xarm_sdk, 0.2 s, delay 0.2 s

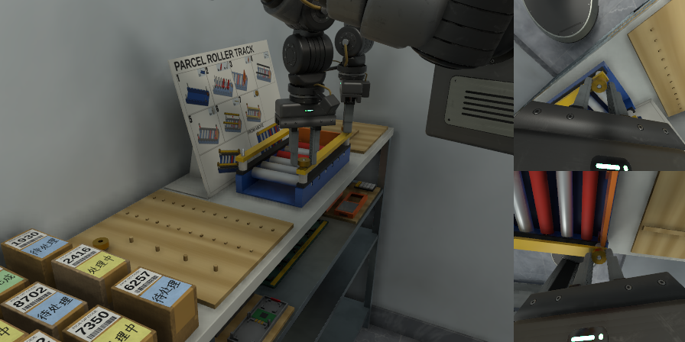R 454 -89 923, 1 0 -100, 61 -79 1, 24. L 378 170 925, 0 -1 -100, 54 84 0, 28. Camera -162 825 1247, 66 -64 -38, -70 -72 0
right.set_servo_cartesian([453.9, -88.9, 923.3, 179.7, -0.4, 37.6])
right.set_gripper_position(186)
left.set_servo_cartesian([378.3, 170.1, 925.2, -179.9, 0.4, 147.1])
left.set_gripper_position(218)

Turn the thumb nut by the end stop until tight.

right.set_servo_cartesian([454.0, -90.3, 924.0, 179.8, -0.3, 43.8])
right.set_gripper_position(270)
left.set_servo_cartesian([377.9, 169.5, 925.1, -179.9, 0.3, 102.2])
left.set_gripper_position(101)
